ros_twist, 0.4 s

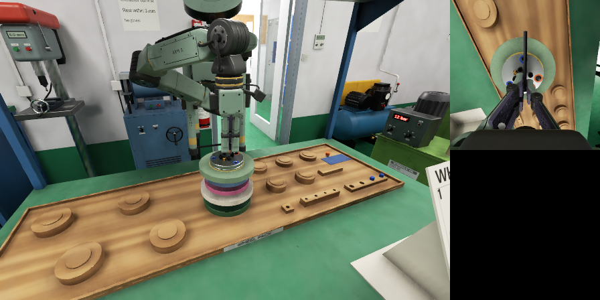R 696 19 187, 1 1 -100, -100 -3 -1, 4. Base. Camera 1175 -23 418, -89 6 -45, 7 100 -1

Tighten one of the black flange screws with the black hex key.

twist: {linear: {x: -0.007, y: 0.003, z: 0.002}, angular: {x: 0.00, y: 0.00, z: -1.06}}
gripper: {position: 0.000}
cmd_vel: {linear: {x: 0.000, y: 0.000}, angular: {z: 0.000}}
